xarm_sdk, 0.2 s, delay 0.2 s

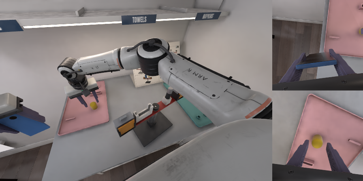R 558 67 928, 17 3 -99, -13 99 0, 54. L 468 285 1012, 24 3 -97, 13 -99 0, 71. Base. Head -25 45. Camera 144 -34 1362, 64 -30 -71, -42 -91 0
right.set_servo_cartesian([558.1, 67.3, 928.2, 179.7, 9.8, -172.4])
right.set_gripper_position(359)
left.set_servo_cartesian([468.2, 285.3, 1011.7, -180.0, -13.9, 7.5])
left.set_gripper_position(473)
base.move(0.0, 0.0, 0.0)
head.move(-24.9, 45.0)

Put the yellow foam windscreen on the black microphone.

right.set_servo_cartesian([563.8, 67.4, 900.4, 180.0, 10.0, -172.4])
right.set_gripper_position(333)
left.set_servo_cartesian([468.1, 285.3, 1012.3, -180.0, -13.9, 7.5])
left.set_gripper_position(406)
